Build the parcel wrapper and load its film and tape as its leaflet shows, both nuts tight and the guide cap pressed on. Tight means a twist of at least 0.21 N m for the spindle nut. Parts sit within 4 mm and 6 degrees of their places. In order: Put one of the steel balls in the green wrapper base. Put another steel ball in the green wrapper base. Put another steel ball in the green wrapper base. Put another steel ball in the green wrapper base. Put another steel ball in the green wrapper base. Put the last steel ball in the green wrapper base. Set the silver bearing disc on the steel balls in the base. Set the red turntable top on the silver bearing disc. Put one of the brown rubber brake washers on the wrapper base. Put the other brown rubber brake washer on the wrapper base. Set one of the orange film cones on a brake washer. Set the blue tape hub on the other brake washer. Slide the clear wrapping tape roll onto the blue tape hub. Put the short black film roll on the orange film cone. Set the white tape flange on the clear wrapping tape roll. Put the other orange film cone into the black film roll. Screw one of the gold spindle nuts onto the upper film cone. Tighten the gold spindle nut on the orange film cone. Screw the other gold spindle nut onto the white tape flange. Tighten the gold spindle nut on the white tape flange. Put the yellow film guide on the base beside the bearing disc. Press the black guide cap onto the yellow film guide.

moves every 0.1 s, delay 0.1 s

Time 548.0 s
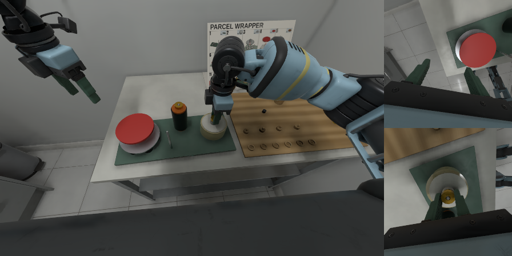C554 R525591324500600499504499400027e596549299 L428561319500600500592500460076e379526264 E495554

R500500501500503500500
hold
R500500501500502500500
hold
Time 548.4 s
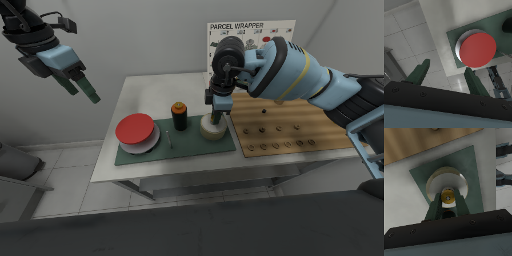C554 R525591324500600499502499400027e596549299 L428561319500600500592500460076e379526264 E495554

hold
R500500501500502500500
R500500501500503500500
R500500501500503500500
hold
R500500501500502500500
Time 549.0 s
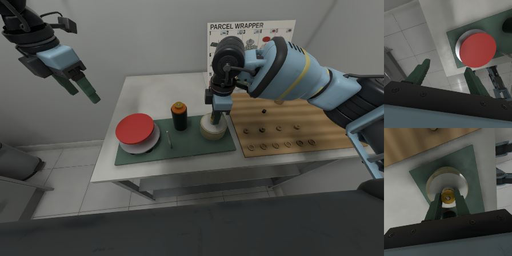C554 R525591324500600499500499400027e596549299 L428561319500600500592500460076e379526264 E495554

hold
hold
R500500501500502500500
R500500501500503500500
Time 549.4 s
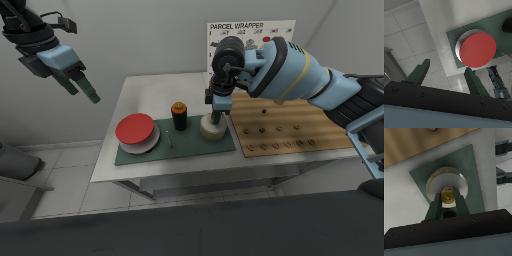C554 R525591324500600499498499400027e596549299 L428561319500600500592500460076e379526264 E495554

hold
R500500501500503500500
hold
hold
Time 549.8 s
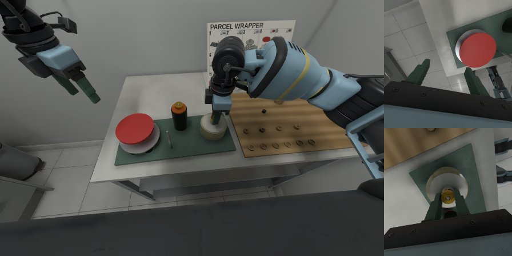C554 R525591324500600499496499400027e596549299 L428561319500600500592500460076e379526264 E495554

hold
R500500501500502500500
R500500501500503500500
R500500501500503500500
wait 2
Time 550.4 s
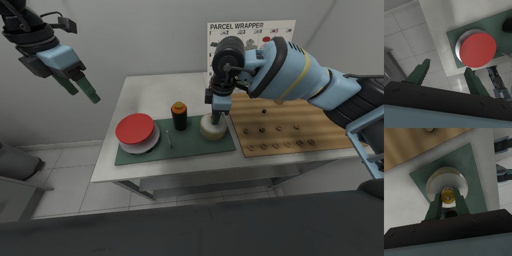C554 R525591324500600499493499400027e596549299 L428561319500600500592500460076e379526264 E495554

R500500501500504500500
R500500501500506500500
R500500501500506500500
R500500501500506500500
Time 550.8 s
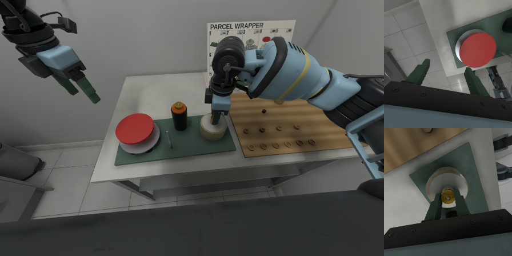C554 R525591324500600499489499401027e596549299 L428561319500600500592500460076e379526264 E495554

R500500501500507500500
R500500501500507500500
R500500501500507500500
R500500501500506500500
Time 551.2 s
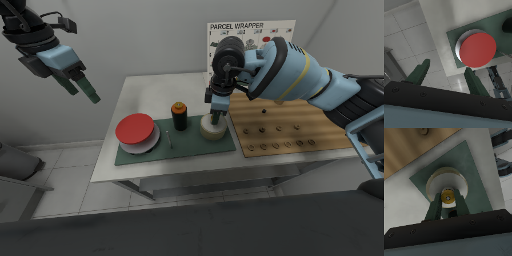C554 R525591324500600499481499402027e596549299 L428561319500600500592500460076e379526264 E495554

hold
hold
R500500501500502500500
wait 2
R500500501500501500517
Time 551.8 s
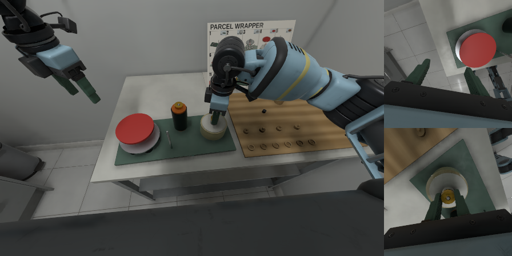C554 R525591324500600499477499403027e596549299 L428561319500600500592500460076e379526264 E495554

hold
hold
hold
hold
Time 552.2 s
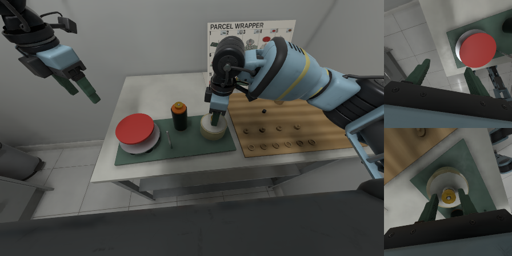C554 R525591324499600499477499403044e596549299 L428561319500600500592500460076e379526264 E495554

hold
R500488500
R502477500e501479501
R511470500500499499500e509470498
R522471501e517469494
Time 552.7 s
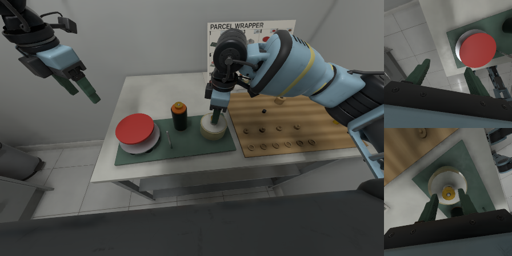C554 R525585324500600500477499403044e598542299 L428562320500600500592500460076e379526264 E495554

R533481502500498499500e525477489
R540492503500496498500e530489485
R544497504500496498500e531497483
R545498504499496498500e530499482
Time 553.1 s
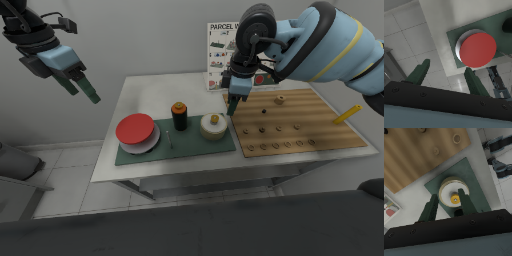C554 R540578325502600500481500402044e610536293 L428562320500600500592500460076e378526264 E495554

R545497504499496498500
R544497505500497498500
R544498505500497498500
R544497505500496498500
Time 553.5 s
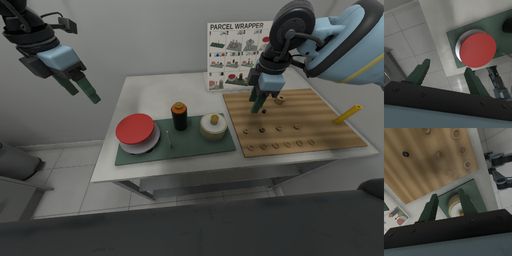C554 R560577327504600500486500401044e622536284 L428561320500600500592500460076e379526264 E495554

R544498505500496498500
R545499505500497498500
R545498505500497498500
R545497505500496498500
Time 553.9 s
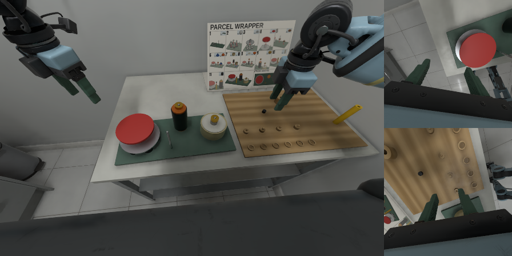C554 R579576329507600500491500400044e631537276 L428561320500600500592500460076e379526264 E495554

R545498505500496498500
R545499504500497498500e514496482
R545500503500497498500
R544501502500497498500
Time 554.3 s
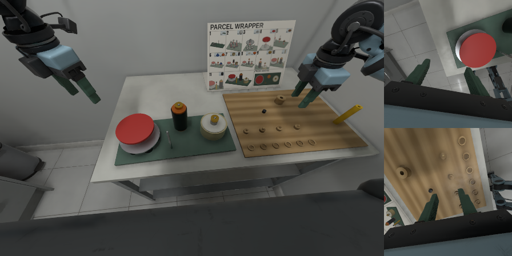C554 R599574331509600500497500400044e637535267 L428561319500600500592500460076e379526263 E495554

R545501503500498498500
R545501505500498497500
R545500505500498497500
R545501505500498498500
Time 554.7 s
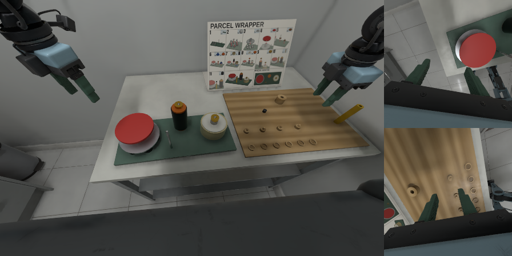C554 R618574332513599500501500400044e640536262 L428560319500600500592500460076e379525263 E495554

R544501505501498498500
R544501504501498497500
R543501503500498497500
R543501503500498498500e502497496
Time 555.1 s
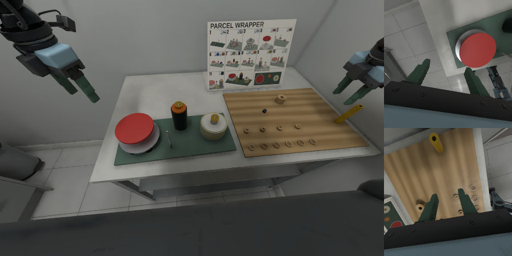C554 R637575334516599501504500400044e642536259 L428560319500600500592500460076e379525263 E495554

R544501503500498498500
R545502503500498497500
R541509504500498497500
R535515504501498498500
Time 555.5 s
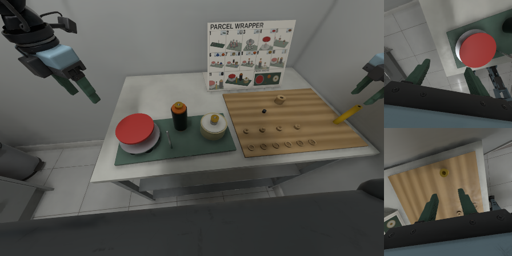C554 R657576336518598501507500400044e642537259 L428561319500600500592500460076e379526264 E495554

R522518503
R509517501
R501510500
hold
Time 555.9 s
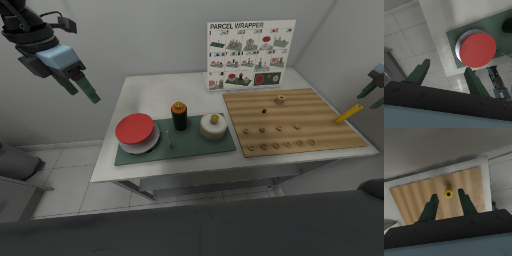C554 R665584336520598502508500400044e642538259 L428561319500600500592500460076e379526263 E495554

R499500500
hold
R500502500500500500496
R501509500
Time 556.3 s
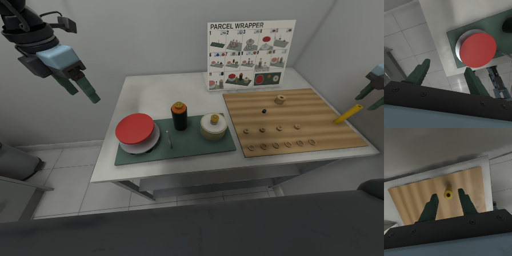C554 R664584336520598502508501400043e642538259 L428561319500600500592500460076e379526263 E495554

R501517501
R501522500
R501523500
R501522500
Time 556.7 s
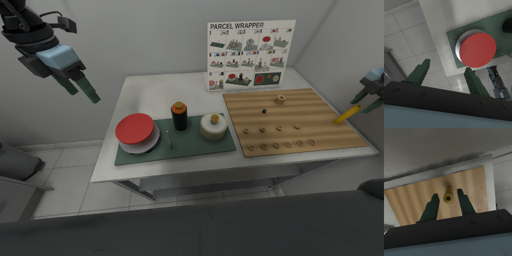C554 R665591336520598502508500400040e642541259 L428561319500600500592500460076e379526263 E495554

R500519501
R500513501
R500508500
R500504500
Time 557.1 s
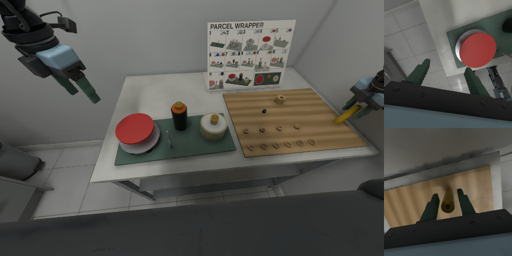C554 R665598337520598502508500400040e642543259 L428561319500600500592500460076e379526263 E495554

hold
hold
hold
R500500499500500500493
hold
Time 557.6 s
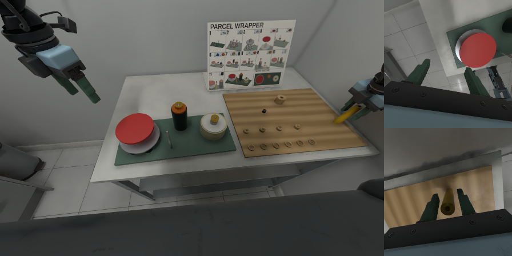C554 R665599337520598502508501400039e642543259 L428561319500600500592500460076e379526263 E495554

R500500500500500500493
R500500500500500500493
hold
R500500500500500500493
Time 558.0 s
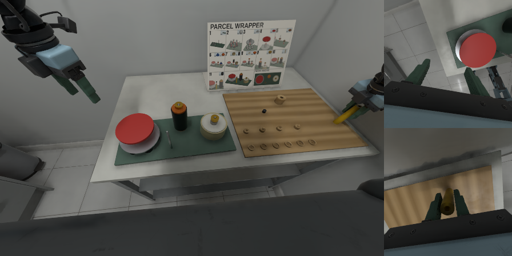C554 R665599336520598502508501400026e642543259 L428561319500600500592500460076e379526263 E495554

hold
R500500500500500500493
hold
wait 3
R500489500
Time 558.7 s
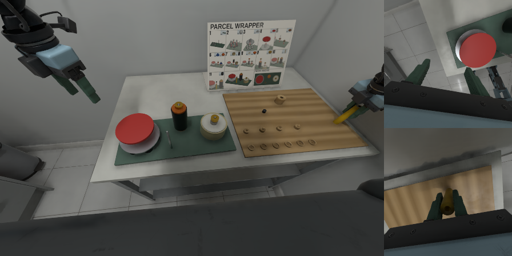C554 R665599336520598502508501400021e642543259 L428561319500600500592500460076e379526263 E495554

R500476499
R498465499
R494460499
R485461498499498500500e500487499
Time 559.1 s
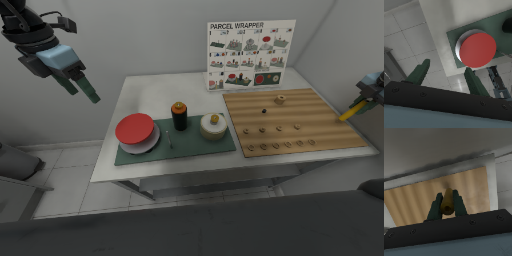C554 R664588336520598503508501400021e642539259 L428561319500600500592500460076e379526263 E495554

R475466496499495500500
R465475495500494500500
R460484494500493500500
R457487493499492500500
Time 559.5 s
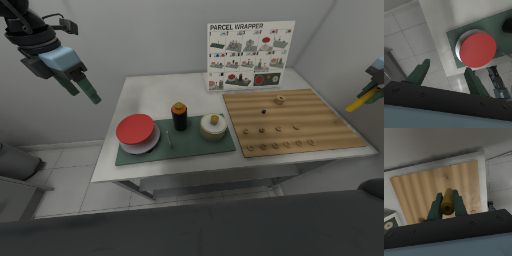C554 R652576335520598504515501401021e643537256 L428562320500600500592500460076e379526264 E495554

R456489492499493500500
R455490492500493501500
R455491492500493501500
R456490492499493501500
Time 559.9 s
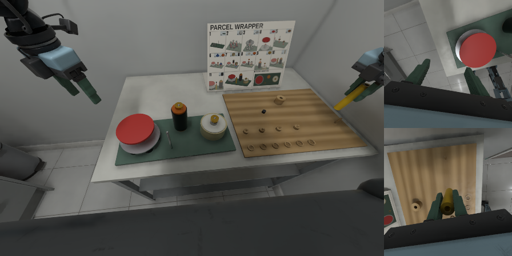C554 R633571331520598506526500404021e643537256 L428562320500600500592500460076e379526264 E495554

R457490492499492501500e497495508
R457490492500492500500e496494509
R456490492500493500500e494494511
R456491492499493501500
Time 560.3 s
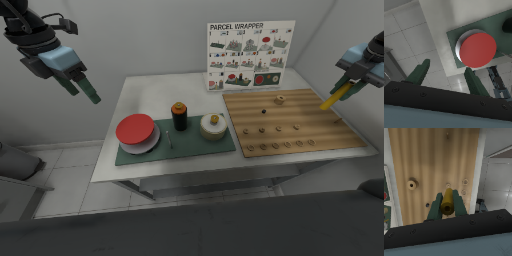C554 R614566327519598508537500407021e641534260 L428562320500600500592500460076e379526264 E495554

R456491492499492501500
R456494492500491500500
R455496492500491500500
R456498492500491500500
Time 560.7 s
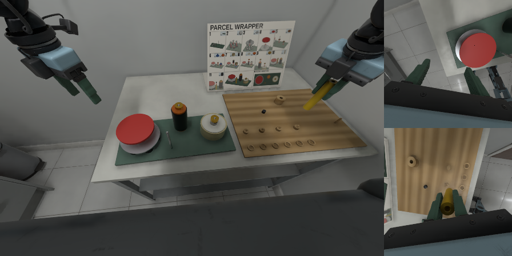C554 R595563324518598510548500412021e637533268 L428562320500600500592500460076e378526264 E495554

R456499492500491501500
R456500492500491501500
R456500492499490500500
R455500492499490500500
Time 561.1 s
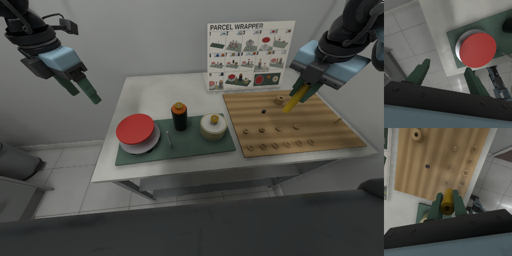C554 R576563320516598512560500420021e629532277 L428562320500600500592500460076e378526264 E495554

R455500492500491500500
R455500491500491500500
R456500491500491501500
R456499491500491501500
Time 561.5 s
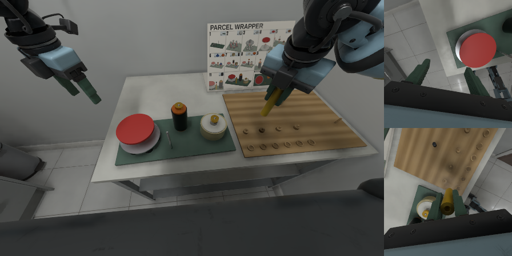C554 R556563317515598514570499429021e617531287 L428562320500600500592500460076e379526264 E495554

R456499491500490500500
R455498492500490500500
R455498493500491500500
R455498493500491501500
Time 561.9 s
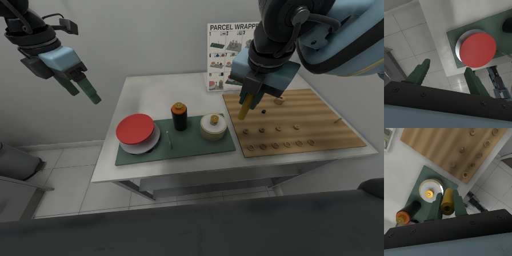C554 R537562313512598516580500440021e602529296 L428562320500600500592500460076e379526264 E495554

R456499493500490501500
R456500492500491500500
R455501491500492500500e468442495
R455501492500492500500e468442493
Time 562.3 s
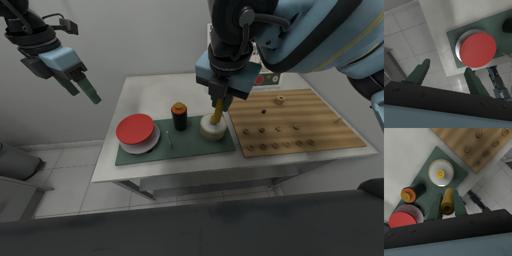C554 R518562309510598517587499451021e586521300 L428562320500600500592500460076e378526264 E495554

R454498494500493501500e463468497
R454500494500493501500
R455502496500492501500
R455504495500492501500
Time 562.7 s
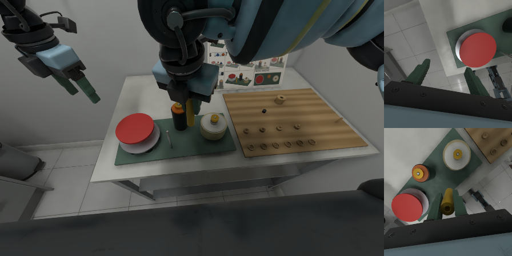C554 R498561306508598518592499461021e569512300 L428561319500600500592500460076e379526263 E495554

R459507495500493501500
R474512496
R491515499
R499510500
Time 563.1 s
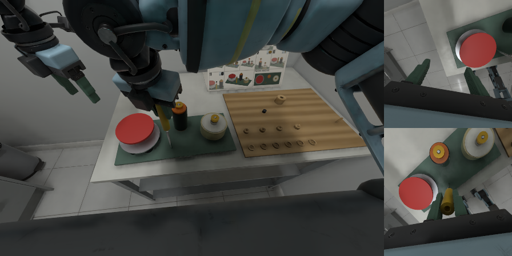C554 R484565305506598518595500469021e558515300 L428561319500600500592500460076e379526264 E495554

R501504500500499500500
hold
hold
hold
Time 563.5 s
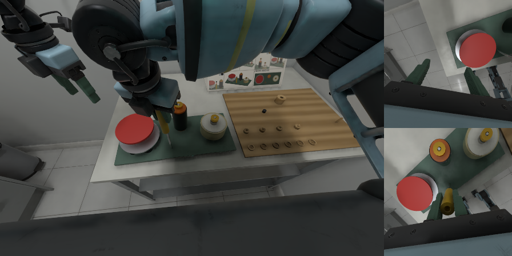C554 R484567305506598518595500469021e558516300 L428561319500600500592500460076e379526264 E495554

R501501502
R501503503
R501504502
R501503501
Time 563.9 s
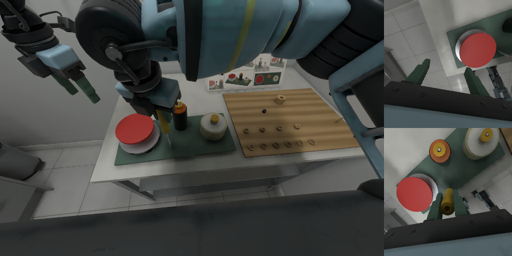C554 R484568305506598518595500469021e558516301 L428561319500600500592500460076e379526263 E495554

R500502500
hold
hold
hold
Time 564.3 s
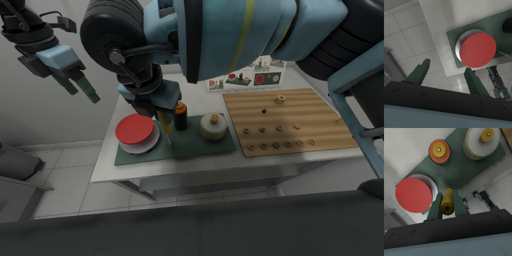C554 R484569306506598518595500469021e558517301 L428561319500600500592500460076e379526263 E495554

R500500500
R500501500
R500502501
R500503501
hold
R500502500
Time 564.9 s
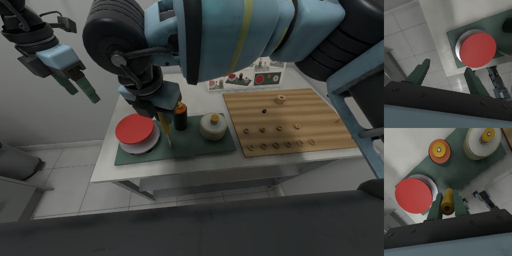C554 R484570306506598518595500469021e558517301 L428561319500600500592500460076e379526263 E495554

R500503500
R501504500
R501504500
R500504500
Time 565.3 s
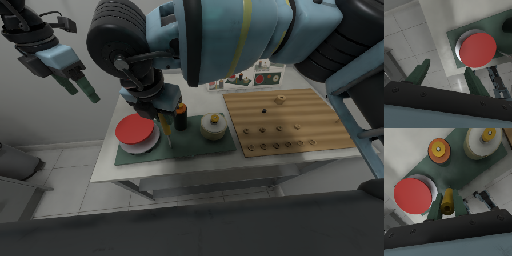C554 R485571306506598518595500469021e558518301 L428561319500600500592500460076e379526263 E495554

R500505500
R500506500
R500506500
R500505500
